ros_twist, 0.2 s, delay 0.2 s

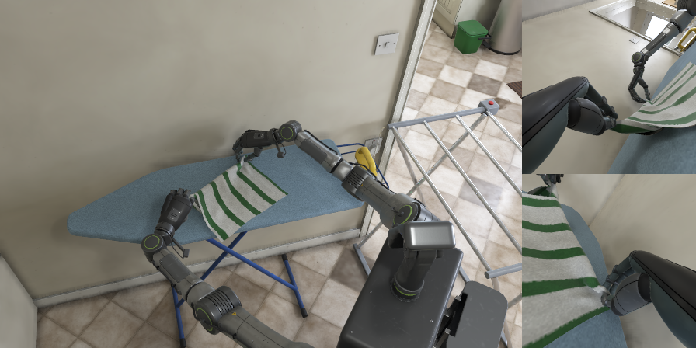R 812 -514 912, 34 8 -94, 85 40 35, 9, tips 18 45 147, 25 71 149, 5 72 149, -15 70 144, -33 72 130. L 830 -175 988, 36 -77 -53, 16 61 -78, 0, tips 17 -49 148, 27 -61 150, 4 -59 150, -15 -57 145, -32 -60 130. Camera 76 652 2313, 33 -59 -74, -87 -50 1

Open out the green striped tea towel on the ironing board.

right_twist: {linear: {x: 0.000, y: 0.000, z: 0.000}, angular: {x: 0.00, y: 0.00, z: 0.00}}
right_gripper: {position: 0.025}
right_thumb: {thumb_x: 0.000, thumb_y: 0.000, thumb_z: 0.000}
right_index: {index_x: 0.000, index_y: 0.000, index_z: 0.000}
right_middle: {middle_x: 0.000, middle_y: 0.000, middle_z: 0.000}
right_ring: {ring_x: 0.000, ring_y: 0.000, ring_z: 0.000}
right_little: {little_x: 0.000, little_y: 0.000, little_z: 0.000}
left_twist: {linear: {x: 0.000, y: 0.000, z: 0.000}, angular: {x: 0.00, y: 0.00, z: 0.00}}
left_gripper: {position: 0.000}
left_thumb: {thumb_x: 0.000, thumb_y: 0.000, thumb_z: 0.000}
left_index: {index_x: 0.000, index_y: 0.000, index_z: 0.000}
left_middle: {middle_x: 0.000, middle_y: 0.000, middle_z: 0.000}
left_ring: {ring_x: 0.000, ring_y: 0.000, ring_z: 0.000}
left_little: {little_x: 0.000, little_y: 0.000, little_z: 0.000}
